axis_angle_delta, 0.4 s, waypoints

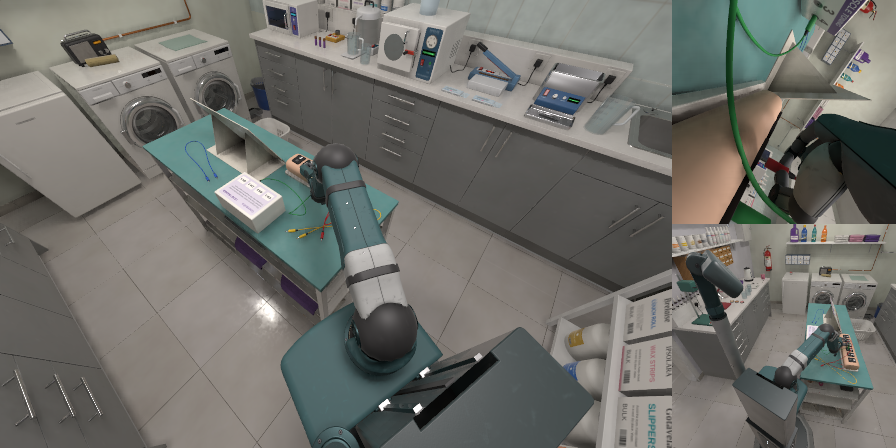R 785 -228 113, 59 -77 -22, 80 59 7, 0, tips 17 35 106, 19 55 109, 6 45 62. Base. Head -31 53. Camera 3 135 812, 52 -31 -80, -51 -86 0

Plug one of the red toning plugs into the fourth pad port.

position: 0.0 0.1 -0.6; rotation: -0.10 -0.11 -0.99 0.1; gripper: 0.0; thumb: 0.3 1.5 -0.9; index: 0.3 -1.4 -0.9; middle: 0.0 0.0 0.0
base: 0.0 0.0 0.0
